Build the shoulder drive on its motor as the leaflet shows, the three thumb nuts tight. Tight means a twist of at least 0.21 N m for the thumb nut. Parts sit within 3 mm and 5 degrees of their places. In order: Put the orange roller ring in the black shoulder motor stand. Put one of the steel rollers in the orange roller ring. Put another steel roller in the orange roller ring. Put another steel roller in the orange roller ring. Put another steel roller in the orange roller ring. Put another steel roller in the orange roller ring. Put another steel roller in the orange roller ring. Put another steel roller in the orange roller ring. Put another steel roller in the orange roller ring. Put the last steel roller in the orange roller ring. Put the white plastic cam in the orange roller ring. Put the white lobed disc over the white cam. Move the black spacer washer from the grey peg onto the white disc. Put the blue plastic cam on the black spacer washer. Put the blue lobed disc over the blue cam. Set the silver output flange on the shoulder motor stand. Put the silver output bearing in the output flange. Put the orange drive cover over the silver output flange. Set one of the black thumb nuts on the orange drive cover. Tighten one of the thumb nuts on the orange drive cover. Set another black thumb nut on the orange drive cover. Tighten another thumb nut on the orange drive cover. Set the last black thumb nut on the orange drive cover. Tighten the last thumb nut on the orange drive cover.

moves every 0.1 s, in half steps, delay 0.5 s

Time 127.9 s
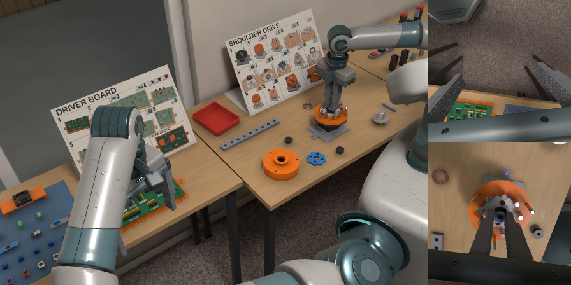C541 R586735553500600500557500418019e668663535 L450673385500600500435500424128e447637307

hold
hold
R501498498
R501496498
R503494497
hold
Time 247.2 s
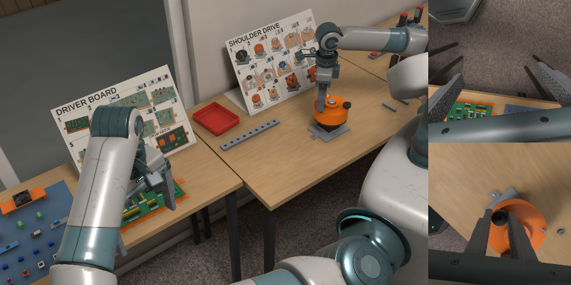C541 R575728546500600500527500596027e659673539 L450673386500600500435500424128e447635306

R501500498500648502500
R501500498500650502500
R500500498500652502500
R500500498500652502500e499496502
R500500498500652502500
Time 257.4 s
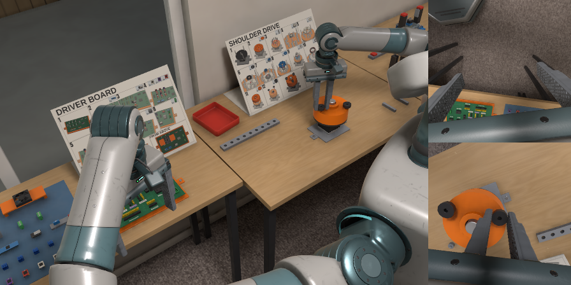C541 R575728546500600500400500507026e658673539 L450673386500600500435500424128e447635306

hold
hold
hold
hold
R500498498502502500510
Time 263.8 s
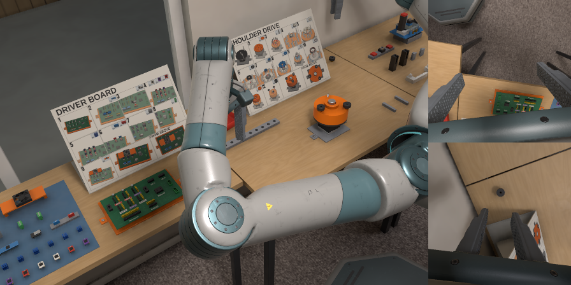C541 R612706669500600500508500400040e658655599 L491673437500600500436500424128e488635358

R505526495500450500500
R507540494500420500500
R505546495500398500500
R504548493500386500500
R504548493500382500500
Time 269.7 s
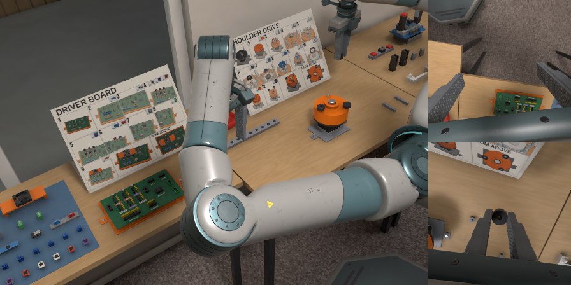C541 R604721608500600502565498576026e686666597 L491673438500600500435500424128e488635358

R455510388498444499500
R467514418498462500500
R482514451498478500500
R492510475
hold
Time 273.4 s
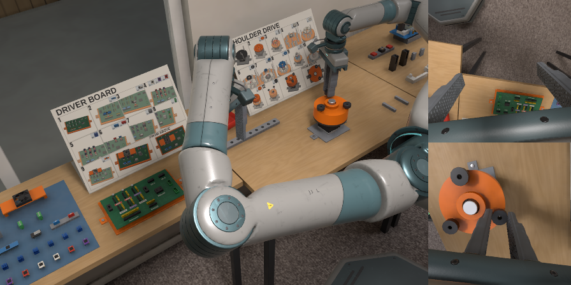C541 R586728566500600500490500599026e663670600 L491673438500600500435500424128e488636359

R502504500499652502500
R504504499499654502500
R504504499500654502500
R504504501500654502500
R504504501500652500500e498498500
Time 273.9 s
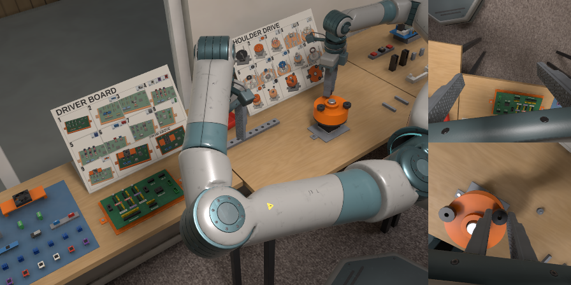C541 R586728566500600500571500570026e663670600 L491673437500600500435500424128e488636359

R504504501499652502500
R504504501499652502500
R504504501499654502500
R506504500500654500500
R506502500500654500500
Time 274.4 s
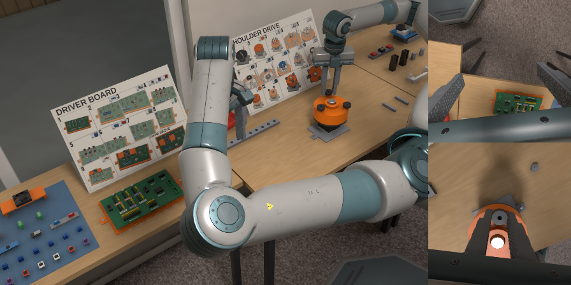C541 R585728566500600501597500475026e663670600 L491673438500600500435500424128e488636359

R506504499500652500500
R506504499500652500500e498502500
R506504499500652502500
R506504499499652502500
R506504499499654502500
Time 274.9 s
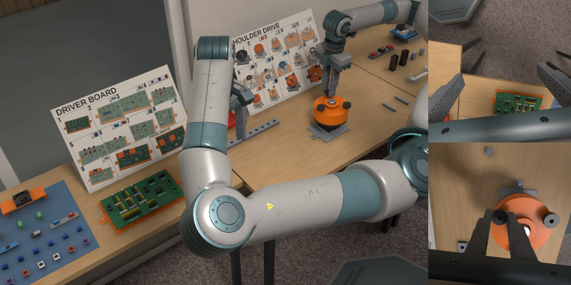C541 R585728566500600500528500404026e663670600 L491673438500600500435500424128e488636359

R506502499498654500500e502500501
R506502499498654500500
R505502497498652500500
R505502497499652502500
R505502497499650502500
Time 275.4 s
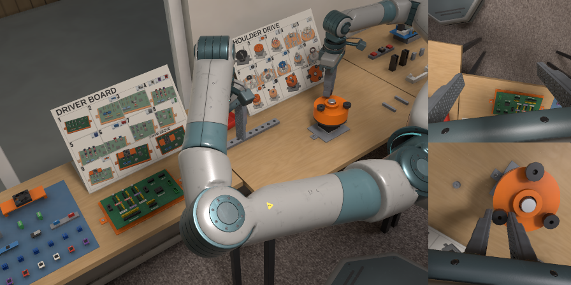C541 R585728566499600501433500426026e663671600 L491673438500600500435500424128e488636359

R505502497499638502500e502500500
R503502497499618502510
R503502497499582502507
hold
R502500500500498502500
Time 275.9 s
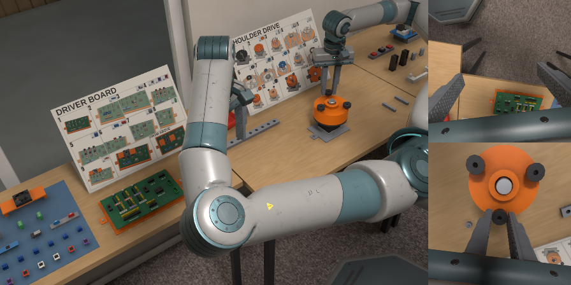C541 R586728566500600501402500519026e662670600 L491673438500600500435500424128e488636359

R502500500500456500500
R502500500500414500500
R502498500500382498500
R502498500500362498500
R502498500501354498500e496496501
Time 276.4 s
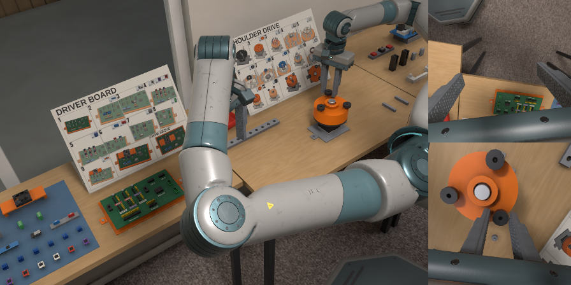C541 R586728566500600500425500566033e663670600 L491673438500600500435500424128e488636359

R501498498500350500500
R501498498500348500500
R502498500500348500500
R502498500502348500500
R502500500501348498500e496498501
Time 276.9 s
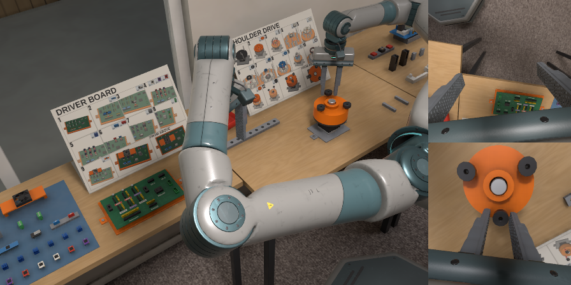C541 R586728566500600500400500499033e663671600 L491673438500600500435500424128e488636359

R502500500501348498500
R502498500501346498500
R502500500500348500500
R502500500500348500500
R502500500500348500500
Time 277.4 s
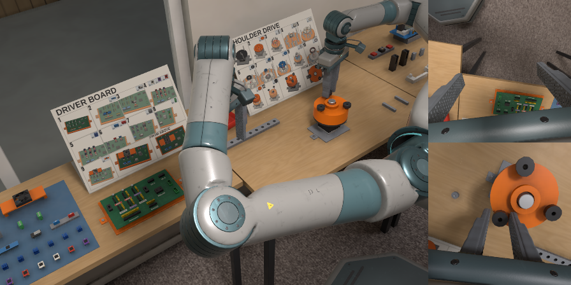C541 R586728566500600500449500414033e663671600 L491673438500600500435500424128e488636359

R502498500502348500500e498496500
R502498500502346500500
R502498500502346500500
R502498500501348498500
R502498500501348498500
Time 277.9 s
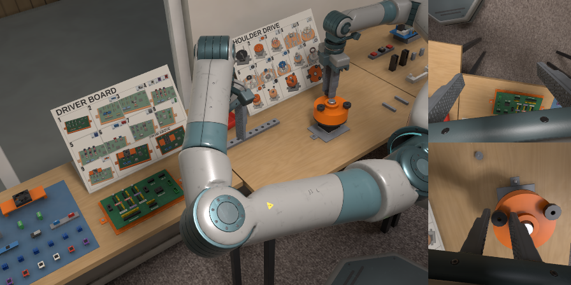C541 R586728566500600500548500412033e663671600 L491673438500600500435500424128e488636359

R502500500502348500500e496500499
R501500498500348500500
R501498498500348500500
R502498500500348500500
R502498500500348500500e500496500
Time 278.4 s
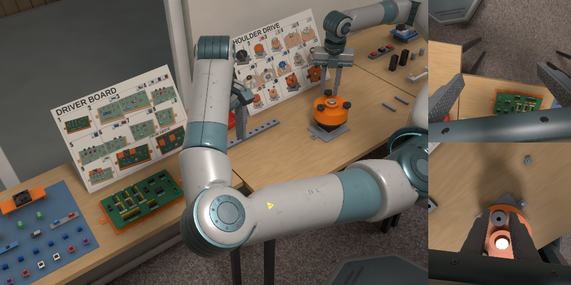C541 R586728566500600500600500496033e663671600 L491673438500600500435500424128e488636359

R502498500500348498500
R502498500501358498500
R502498500502378500487
R502500500500412500500
R502500500500448500500
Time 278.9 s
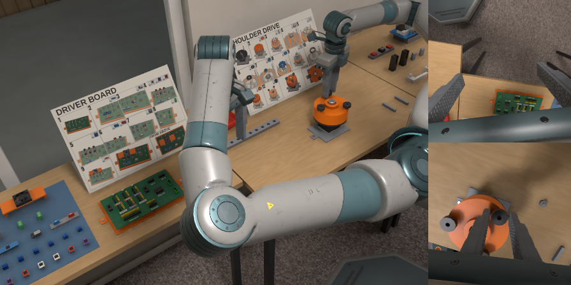C541 R586728566500600500554500584033e663671600 L491673438500600500435500424128e488636359

hold
R501500498500492500492
hold
hold
R501500498500526500500
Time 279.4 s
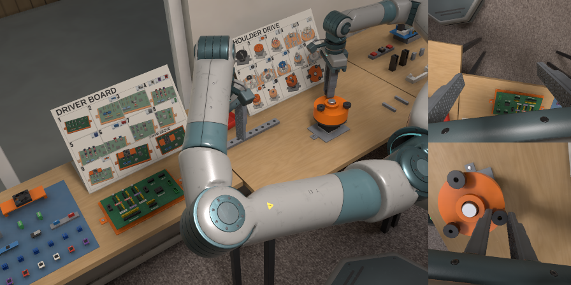C541 R586728566500600500481500598027e663670600 L491673438500600500435500424128e488636359

R501500498500556500500
R502500500500596500500
R502500500500624502500e500500500
R502500500500642502500
R502500500500648502500
R502500500500650502500
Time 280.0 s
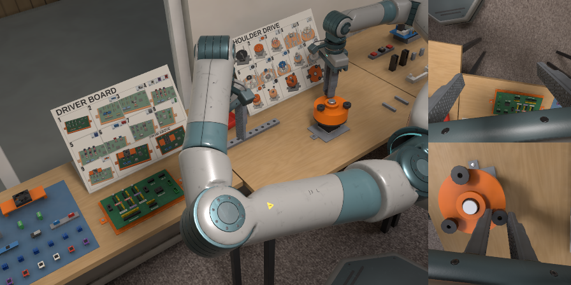C541 R586728566500600500483500599027e663670600 L491673438500600500435500424128e488636359

R502500500500652502500e502498501
R502500500500652502500
R502500501500654502500
R504500501500652502500
R504500501500652502500
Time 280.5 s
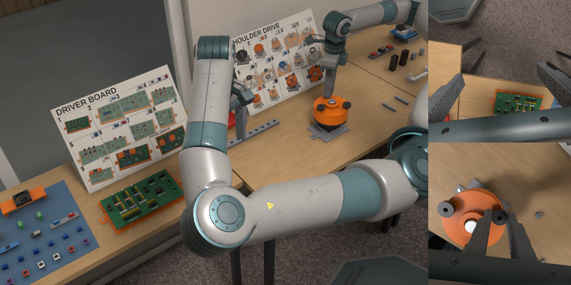C541 R586728566500600500563500578027e663671600 L491673438500600500435500424128e488636358

R504500501500652502500e500496500
R504500501500654502500
R504500501500654502500
R506500500500652502500
R506500500500652502500
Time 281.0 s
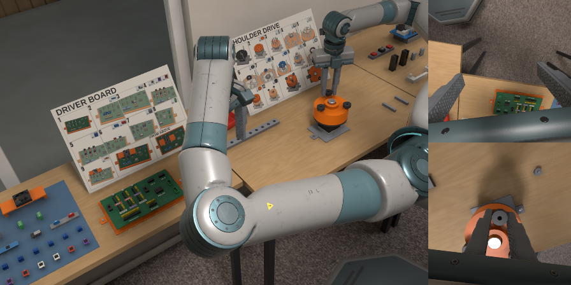C541 R585728565500600500599500486027e663671600 L491673438500600500435500424128e488636358

R506500500500652500500
R506500499500654500500
R506500499500652500500e500498502
R506500499498652500500
R506500499498652500500
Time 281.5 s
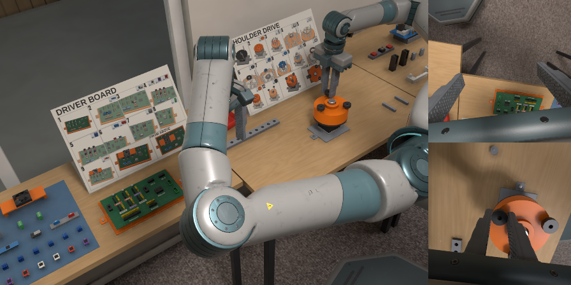C541 R585728566500600500539500408027e663670600 L491673438500600500435500424128e488636359

R506500499498652500500
R506500499499652502500
R505500497499652502500e502502500
R505500497499654502500
R505500497499652502500
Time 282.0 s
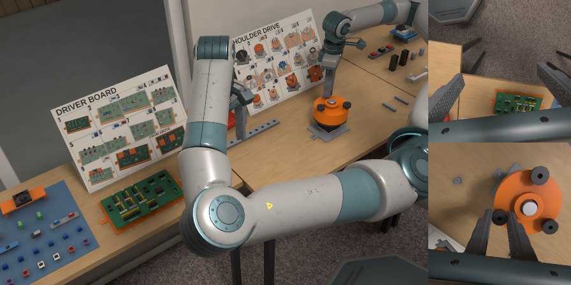C541 R585729566500600501441500419027e663670600 L491673438500600500435500424128e488636359

R505498497499638502500
R503498497499616502510e500496500
R503498497500580502506
R503498497500546502500
R502498500
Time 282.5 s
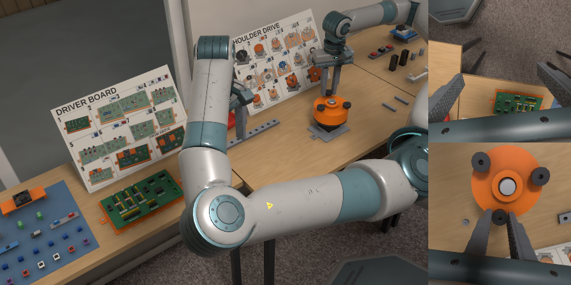C541 R585729566500600501400500510027e663671600 L491673438500600500435500424128e488636358

R502500500500504500500
R502500500500480500500
R502498500500450500500
R502498500500412500500
R502498500500382498500
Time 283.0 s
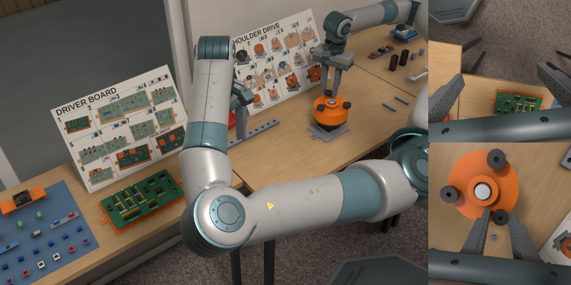C541 R586729566500600501426499567033e663670600 L491673438500600500435500424128e488636359

R502498500500362498500
R501498498500354498500
R501498498500350500500e496496499
R501498498502348500500
R502498500502348500500
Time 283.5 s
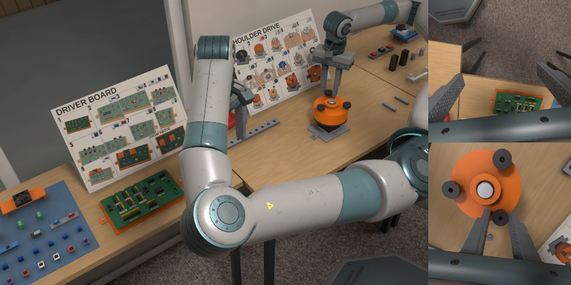C541 R586729566500600500411499545033e663670600 L491673438500600500435500424128e488636359

R502498500502348500500
R502498500501348498500
R502498500501348498500
R505500497501346498500e496500499
R509500494500346498500
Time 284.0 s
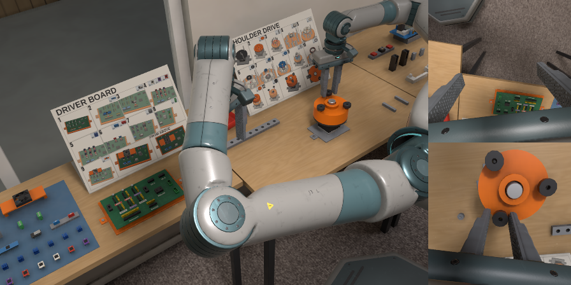C541 R586729566500600500414500450033e663670600 L491673438500600500435500424128e488636359

R505498497500348500500
R501498498500348498500
R505500497501346498500e498498500
R502500500501346498500
R502500500502346500500
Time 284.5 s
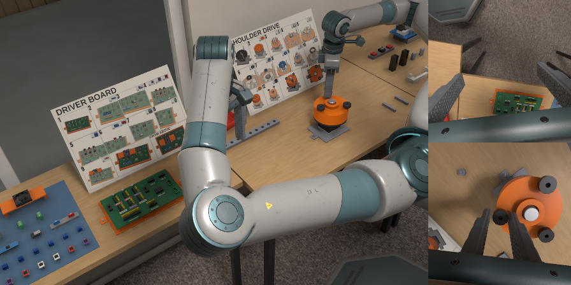C541 R586729566500600500499500400033e663671600 L491673438500600500435500424128e488636359

R502498500500348500500
R502498500500348500500
R502498500500348498500e498498500
R502498500501348498500
R500498500501348498500
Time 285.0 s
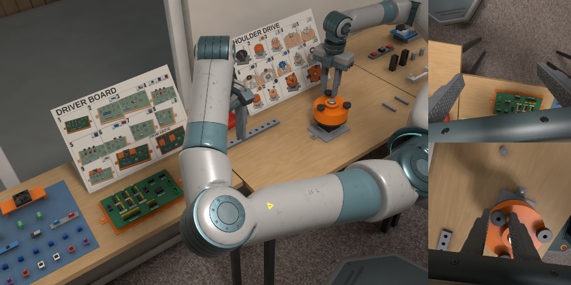C541 R586729566500600500585500448033e663670600 L491673438500600500435500424128e488636359

R502498500500348500500
R502498500500348500500
R502498500500348500500e498498499
R503498497500358498500
R507500494500376498488
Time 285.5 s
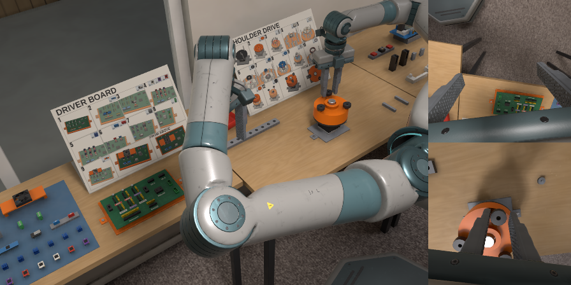C541 R586728566500600500589500546033e663670600 L491673438500600500435500424128e488636359

R505498497500410498500
R504498499500448500500
hold
R504498499500492500492
hold
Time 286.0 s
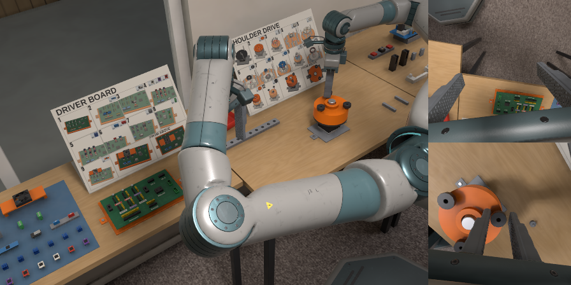C541 R585728566500600500509500600033e663670600 L491673438500600500435500424128e488636358

hold
hold
R504498499500528500500
R504498499500558500500
R504498499500598500500
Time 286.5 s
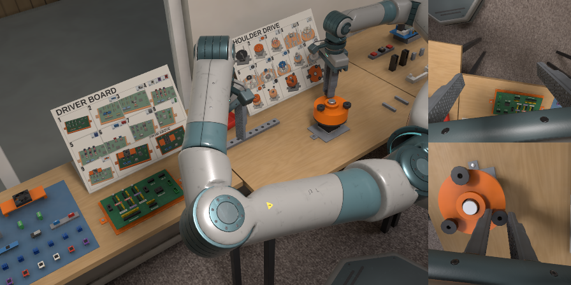C541 R586728566499600500478500597027e663670600 L491673438500600500435500424128e488636358

R504498499500624500500e494496500
R504498499500644500500
R504500499500652500500
R504500499499654502500
R504498499499654502500
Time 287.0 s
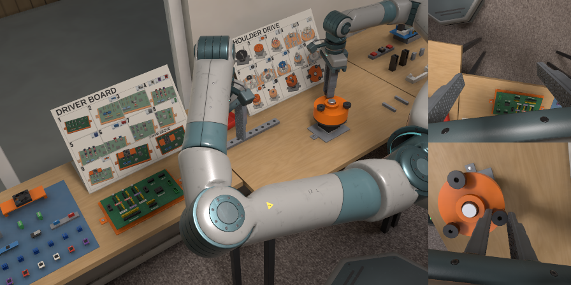C541 R586728566499600500500500600027e663671600 L491673438500600500435500424128e488636358

R504498499499654502500e500496500
R504498499500656500500
R504498499500656500500
R504498499500656500500
R504498501499656502500
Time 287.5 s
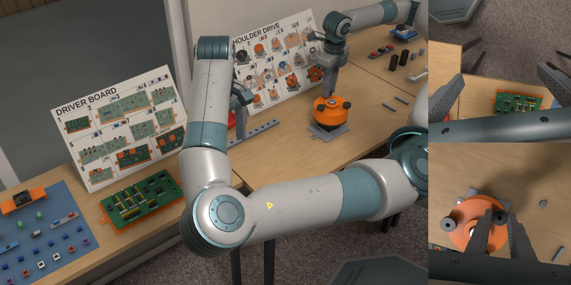C541 R586728566500600500583500556027e663671600 L491673438500600500435500424128e488636358

R504498501499656502500
R504498501499656502500e502498500
R506498500500656502500
R506498499500654500500
R506498499500654500500
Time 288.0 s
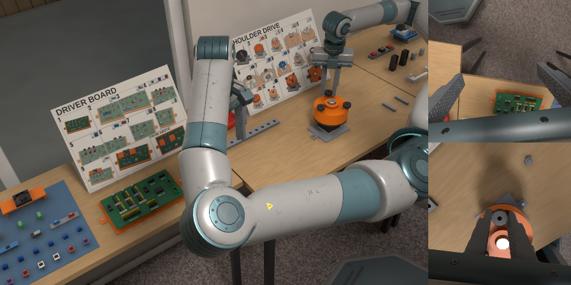C541 R585728566500600500590500457027e663670600 L491673438500600500435500424128e488636359

R506498499500654500500
R506498499500656500500
R506498499500656500500e498500500
R506498499498656500500
R506498499498656500500
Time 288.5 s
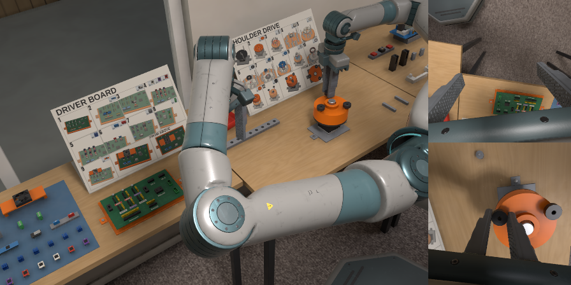C541 R585729566499600500510500400027e663670600 L491673438500600500435500424128e488636359

R506498499499656502500
R506498499499656502500e498498499
R506498499499654502500
R504498499499654502500
R504498499498640500500
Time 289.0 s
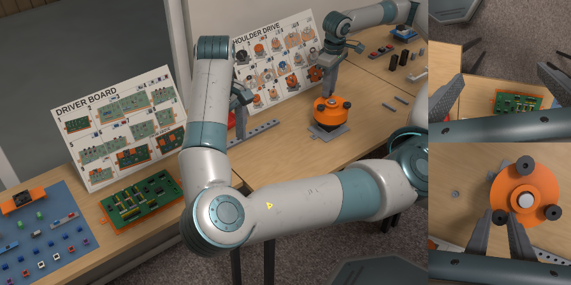C541 R585729566500600501419500441027e663671600 L491673438500600500435500424128e488636358

R504498499498620500510
R504498499500584500506
hold
R502500500500500500500
R501500498500458500500e498492500
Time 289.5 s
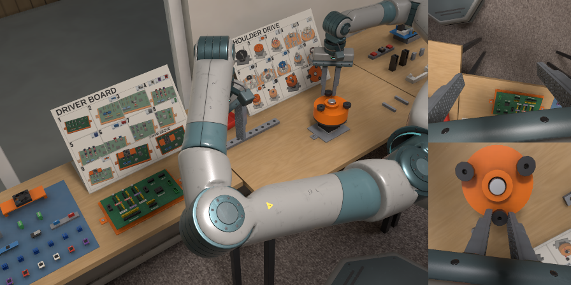C541 R585729566500600500407500538027e663671600 L491673438500600500435500424128e488636358

R501498498500414500500
R502498500500382500500
R502498500500362500500
R502498500500352500500
R502498500500350500500
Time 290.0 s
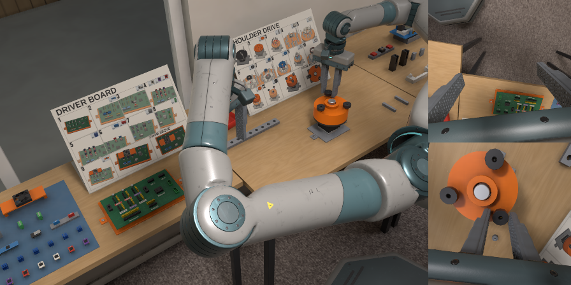C541 R586729566500600500422500562033e663671599 L491673438500600500435500424128e488636359

R502498500502348500500
R502498500501348498500e496496501
R501498498501348498500
R501498498501348498500
R501498498500348498500
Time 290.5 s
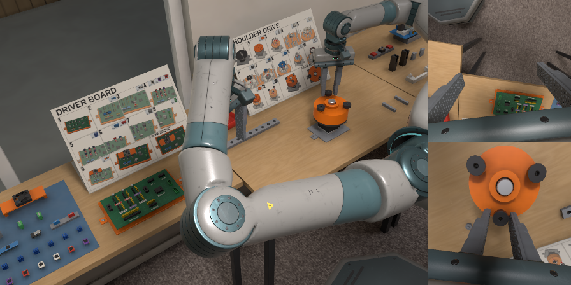C541 R586729566500600500402500479033e663671600 L491673438500600500435500424128e488636359

R505500497500346498500
R509500496500346498500
R507498496500346500500e500498500
R504498499502348500500e498496500
R505500497501346498500
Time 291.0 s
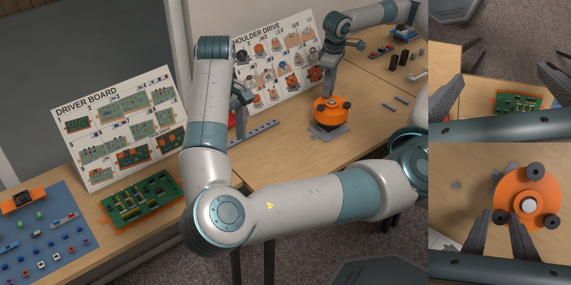C541 R585728566499600501467500406032e663670600 L491673438500600500436500424128e488636358

R506500499501346498500
R504500499501346498500
R500498500500348500500
R500498500500348500500e500496500
R500498500500348500500
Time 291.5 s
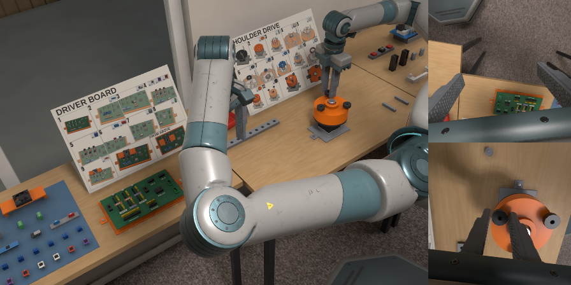C541 R586728566500600500565500424033e663670600 L491673438500600500435500424128e488636359

R502498500500348500500
R502498500502348500500
R502498500502348500500
R502498500502348500500
R501498498500348498500e500496502
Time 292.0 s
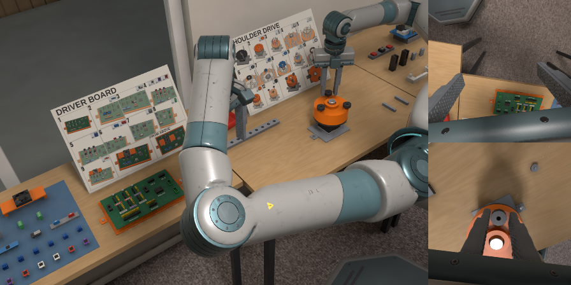C541 R586728566500600500599500517033e663670600 L491673438500600500435500424128e488636359

R503498497500358498500
R507500494500376498488
R507498496500410500500
R504498499500448500500
R504498499
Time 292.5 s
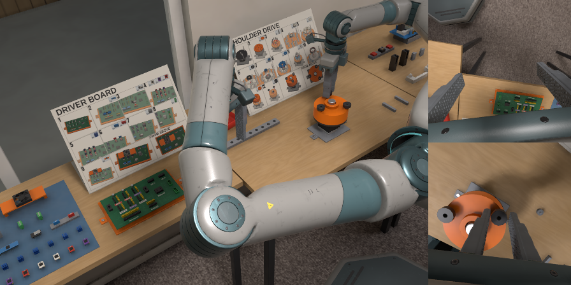C541 R585728566499600501537500593032e663671600 L491673438500600500436500424128e488636358

hold
R504498499500498498492
hold
hold
hold
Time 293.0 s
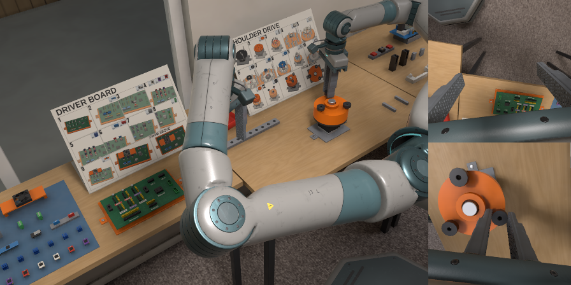C541 R586728566499600500479500598027e663670600 L491673438500600500435500424128e488636359

R504498499500528500500
R504498499500558500500
R504498499500598500500
R504498499500624500500
R504498499500642500500e498500500
R504498499500652500500
R504498499500654502500
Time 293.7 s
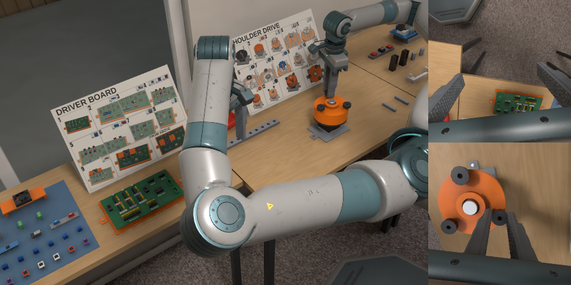C541 R586728566499600500483500599027e663670600 L491673438500600500435500424128e488636359

R504498499500656502500e502498501
R504498499500656502500
R504498499499656502500
R504498499499656502500
R504498499499654502500
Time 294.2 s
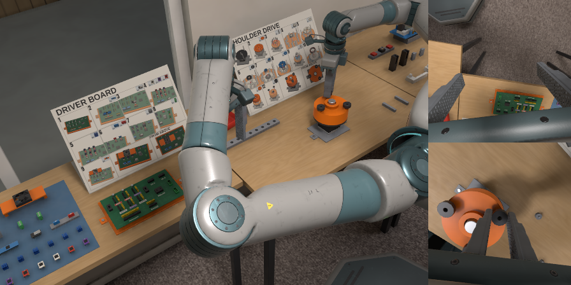C541 R586728566500600500562500578027e663670600 L491673438500600500435500424128e488636358

R504498499499654502500e500496500
R504498499500654502500
R504498499500656500500
R504498499500656500500
R506498499500656502500
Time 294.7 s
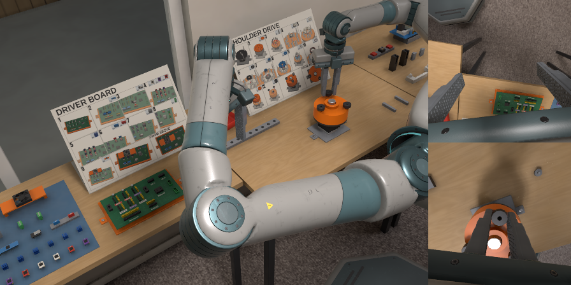C541 R585729566500600500599500486027e663671600 L491673438500600500435500424128e488636358

R506498499500656502500
R506498499500656502500e500500500
R506498499499656502500
R506498499498654500500
R506498499498654500500
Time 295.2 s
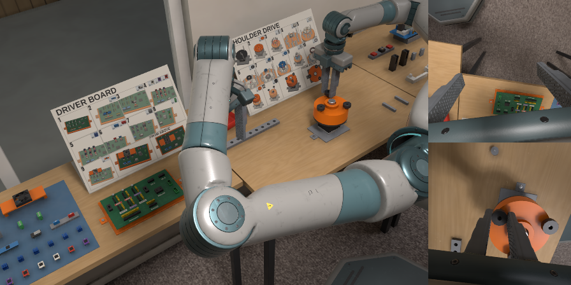C541 R585729566500600500539500408027e663670600 L491673438500600500435500424128e488636359

R506498499498654500500e498496500
R506498499498656500500
R506498499499656502500
R504498499499656502500
R504498499499654502500
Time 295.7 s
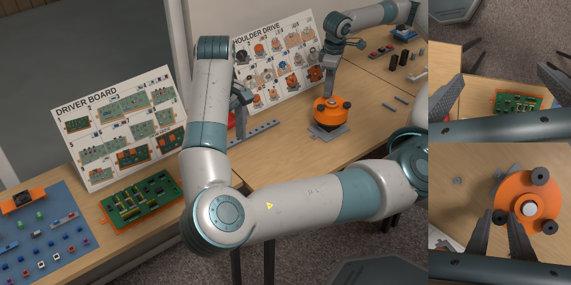C541 R585729566499600501441500419027e663671600 L491673438500600500435500424128e488636358

R504498499499640502500
R504498499499620502510
R504498499500584502507
R504498499500550502500
hold
